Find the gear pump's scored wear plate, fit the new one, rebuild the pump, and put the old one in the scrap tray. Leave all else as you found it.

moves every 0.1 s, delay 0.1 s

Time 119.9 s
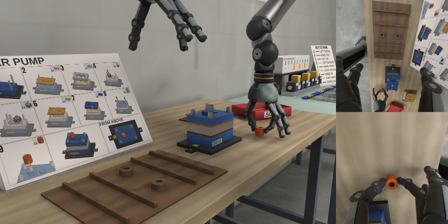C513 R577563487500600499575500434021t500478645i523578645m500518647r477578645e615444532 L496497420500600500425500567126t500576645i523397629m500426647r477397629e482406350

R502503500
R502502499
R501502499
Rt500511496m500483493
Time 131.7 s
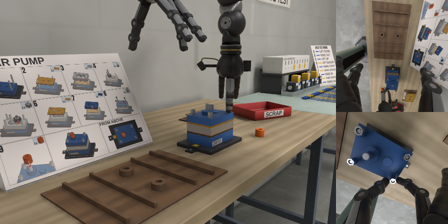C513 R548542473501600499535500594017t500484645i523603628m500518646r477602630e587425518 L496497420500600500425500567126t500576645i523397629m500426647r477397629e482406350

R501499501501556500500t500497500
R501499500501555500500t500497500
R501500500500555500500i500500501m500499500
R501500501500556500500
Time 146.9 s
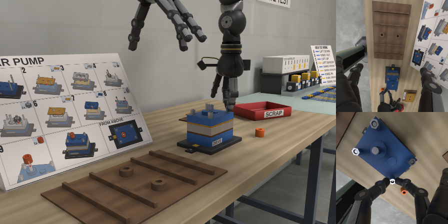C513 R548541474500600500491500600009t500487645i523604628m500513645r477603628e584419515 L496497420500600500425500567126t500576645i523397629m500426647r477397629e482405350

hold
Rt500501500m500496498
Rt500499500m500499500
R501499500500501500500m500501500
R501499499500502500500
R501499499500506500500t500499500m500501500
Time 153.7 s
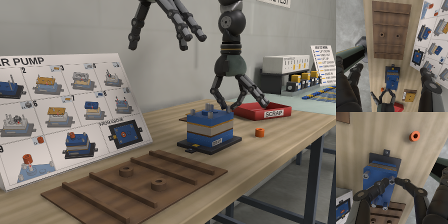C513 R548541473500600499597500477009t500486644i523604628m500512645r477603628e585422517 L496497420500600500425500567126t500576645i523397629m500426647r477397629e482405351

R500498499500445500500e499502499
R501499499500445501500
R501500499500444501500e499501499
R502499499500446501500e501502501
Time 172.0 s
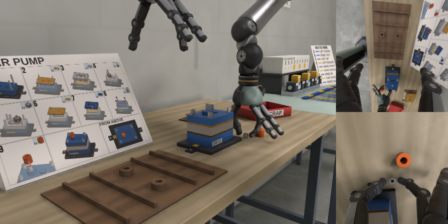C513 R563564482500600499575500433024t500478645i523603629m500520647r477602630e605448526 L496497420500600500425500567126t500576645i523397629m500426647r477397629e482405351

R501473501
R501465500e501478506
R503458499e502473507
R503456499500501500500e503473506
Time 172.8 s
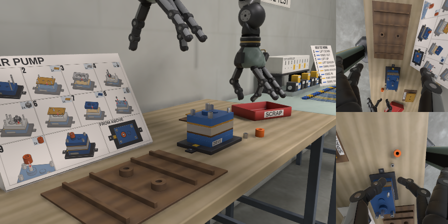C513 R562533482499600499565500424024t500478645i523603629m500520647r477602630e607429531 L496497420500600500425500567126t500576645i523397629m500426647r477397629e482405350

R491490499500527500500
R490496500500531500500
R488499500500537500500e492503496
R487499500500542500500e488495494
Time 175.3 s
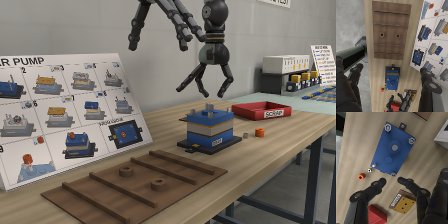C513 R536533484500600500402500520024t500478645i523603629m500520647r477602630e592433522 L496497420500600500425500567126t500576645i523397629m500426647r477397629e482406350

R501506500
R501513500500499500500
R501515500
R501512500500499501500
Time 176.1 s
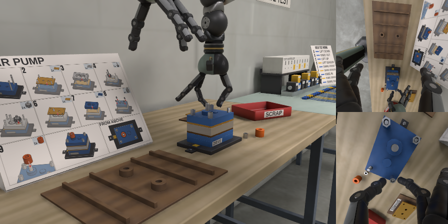C513 R536541484500600501402499518024t500478645i523603629m500520647r477602630e591438520 L496497420500600500425500567126t500576645i523397629m500426647r477397629e482406350

hold
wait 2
Rt500509500i500503497m500491498r500503497
Rm500490497
Rm500490497r500503497
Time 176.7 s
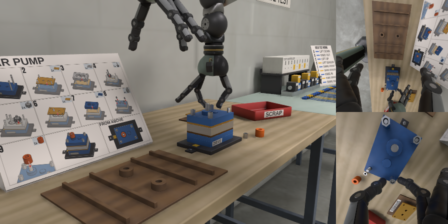C513 R536542484499600501402499518021t500479645i523603629m500518646r477602630e591438520 L496497420500600500425500567126t500576645i523397629m500426647r477397629e482406350

Rm500491496r500503497
Rt500502500i500502498m500491496
Rt500503500r500503497
Rt500505500r500503497
Rt500506499r500503497
Rt500507498r500503497
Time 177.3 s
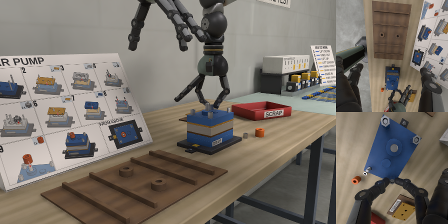C513 R536542484500600501402499518009t500487646i523605627m500513645r477605627e591438520 L496497420500600500425500567126t500576645i523397629m500426647r477397629e482406350

Rt500506497
Rt500506496
hold
R502499500500499500500
R502499501500491500500
R502500502500481500500e497493499
R502500502500465500500
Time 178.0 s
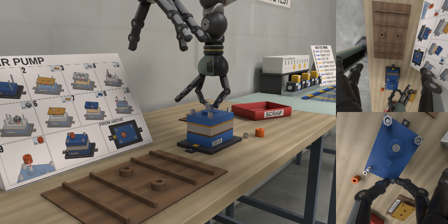C513 R536542484500600500400500509008t500487644i523605627m500514645r477605626e591437520 L496497420500600500425500567126t500576645i523397629m500426647r477397629e482406350

R501499502500451500500
R501500502500446500500e494485497
R501500502500444500500
R501500502500444500500e491484494
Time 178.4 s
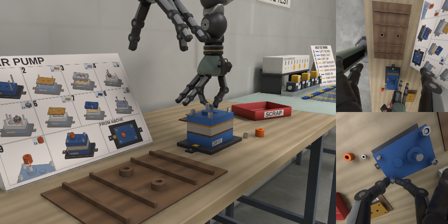C513 R536542484500600500420500440008t500487644i523605627m500514645r477605626e588431519 L496497420500600500425500567126t500576645i523397629m500426647r477397629e482406350

R501500501500443501500
R501499501500444501500
R501499501500444500500e491482493
R500499500500445500500
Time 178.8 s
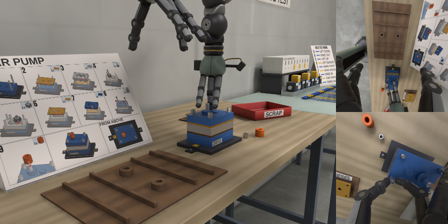C513 R536542483499600499493499400008t500488644i523605627m500514645r477605626e585423517 L496497420500600500425500567126t500576645i523397629m500426647r477397629e482406351

R500499499500444500500e492490492
R500499499500445500500e495494495
R500499499500443501500e498499498
R501499500500445501500e500501500
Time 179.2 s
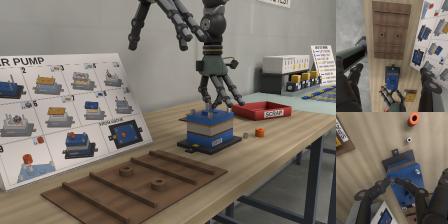C513 R536542483500600499571499429008t500487644i523605627m500514645r477605626e583420514 L496497420500600500425500567126t500576645i523397629m500426647r477397629e482406350

R501499500500445500500e499503499
R501499499500444500500e499504499
R501499499500444501500e501504501
R501500500500444501500e499500499
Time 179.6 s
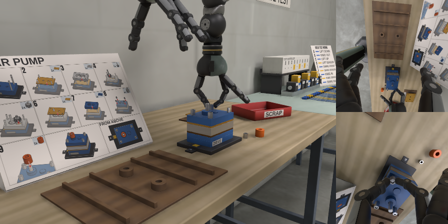C513 R536542483501600499600499506008t500487644i523605627m500514645r477605626e583421515 L496497420500600500425500567126t500576645i523397629m500426647r477397629e482406350

R502500500500444500500e498501498
R502500500500445500500e498500498
R501500500500444500500e498500498
R502499500500445501500e501502501
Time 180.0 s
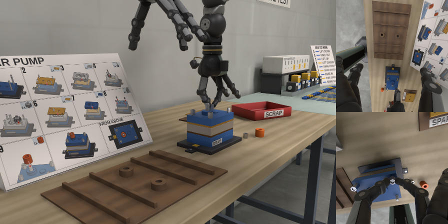C513 R536542483501600500569500573008t500487644i523605627m500514644r477605626e583420514 L496497420500600500425500567126t500576645i523397629m500426647r477397629e482406350

R502500500500446501500e500501500
R502500501500460500500
R502500501500476500500
R502500501500489500500
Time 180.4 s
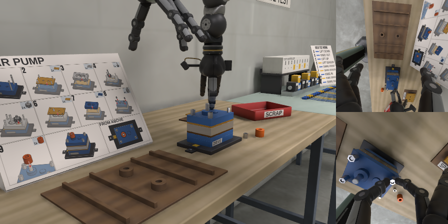C513 R536542484500600500496500600008t500487644i523605627m500513644r477605626e582419513 L496497420500600500425500567126t500576645i523397629m500426647r477397629e482406350

Rt500500501
Rt500500502
R502500500t500501502
Rm500495498
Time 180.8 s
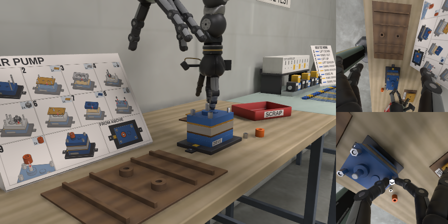C513 R536542484501600500491500600009t500485646i523605627m500512644r477605626e582418513 L496497420500600500425500567126t500576645i523397629m500426647r477397629e482406350

Rt500502499m500499500r500501500
Rt500501498m500501500r500501500
Rt500500498m500501500
R502500500500501500500t500499499m500501500
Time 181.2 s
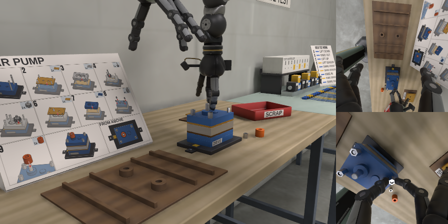C513 R536542484501600500491500600011t500485646i523605627m500514644r477606626e582418513 L496497420500600500425500567126t500576645i523397629m500426647r477397629e482406350

R502500500500506500500m500501500r500499501
R502499500500514500500t500497500m500502500
R501499500500531501500m500502500
R501499501500547501500
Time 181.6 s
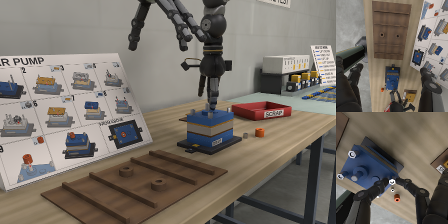C513 R537542484501600500507500600014t500483645i523605627m500515645r477605627e583421515 L496497420500600500425500567126t500576645i523397629m500426647r477397629e482406350

R501499501500555500500
R501499500500555500500t500497500i500499501m500502501r500499500
R501499500500556500500i500498502r500499501
R500500501500555500500e506514504
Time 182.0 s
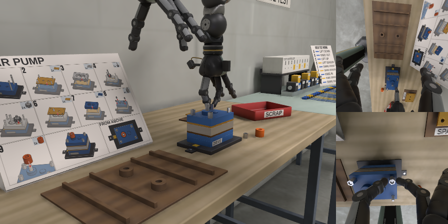C513 R537542483500600500578500562018t500481645i523605627m500517645r477603629e587428518 L496497420500600500425500567126t500576645i523397629m500426647r477397629e482406350

R501500500500555500500m500501501
R501499500500555500500i500499501m500501501r500500499
R502500501500556500500
R502499501500556500500r500501499
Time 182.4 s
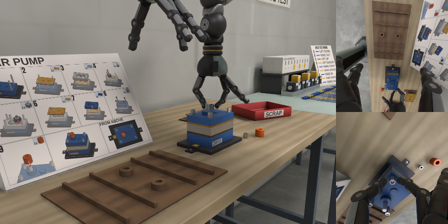C513 R536542483500600499598500482022t500479645i523603629m500519646r477602630e590435520 L496497420500600500425500567126t500576645i523397629m500426647r477397629e482406350

R502499500500556500500r500502498
R502499501500556500500e503512500
R502499501500555500500r500503497
R501499500500555500500e501506499
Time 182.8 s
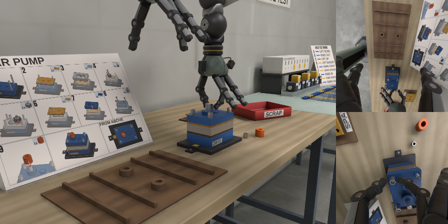C513 R536542483499600499551500414022t500479645i523603629m500519646r477600632e593441521 L496497420500600500425500567126t500576645i523397629m500426647r477397629e482406350

R502500500500555500500e499501499
R502499499500555500500e498499499
R502499499500556500500e499501499
R501499500500555500500e499499499
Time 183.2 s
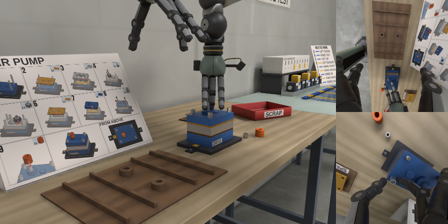C513 R536542484499600500470500405022t500479645i523603629m500519646r477600632e592441521 L496497420500600500425500567126t500576645i523397629m500426647r477397629e482406350

R501499500500556500500e499500499
R502499500500557500500e500500500
R502499499500555500500e500500500
R502499500500556500500e500499500
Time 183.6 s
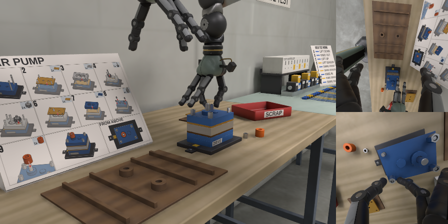C513 R536542484500600500408500460022t500479645i523603629m500519646r477600632e592441520 L496497420500600500425500567126t500576645i523397629m500426647r477397629e482406350

R502500499500556500500e500499500
R502500500500553500500
R501499499500539501500
R502499500500522500500
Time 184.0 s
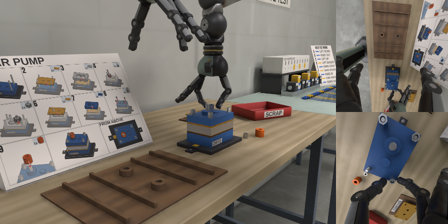C513 R536542484500600501407500538022t500479645i523603629m500519646r477600632e593443521 L496497420500600500425500567126t500576645i523397629m500426647r477397629e482406350

R502499500500509500500
hold
hold
Rt500508500i500503497m500496501
Rm500490497
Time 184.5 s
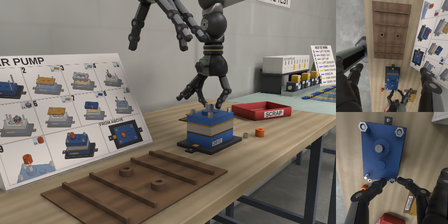C513 R536542484500600501413500549021t500479645i523603629m500519646r477600632e593444521 L496497420500600500425500567126t500576645i523397629m500426647r477397629e482406350

hold
Rm500490496
Rt500503499m500491496
Rt500504498m500491496
Rt500506497
Rt500507497
Rt500508496
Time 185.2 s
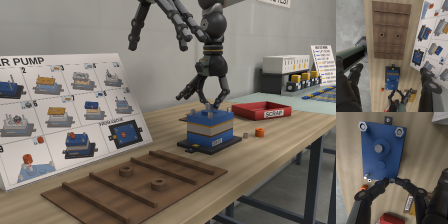C513 R536542484500600501413500549008t500487644i523605627m500513645r477600632e593444521 L496497420500600500425500567126t500576645i523397629m500426647r477397629e482406350

Rt500508496
R501499500
hold
R501499500500499500500
R502499499500492500500
R502499499500482501500
R502499499500466501500e498490501
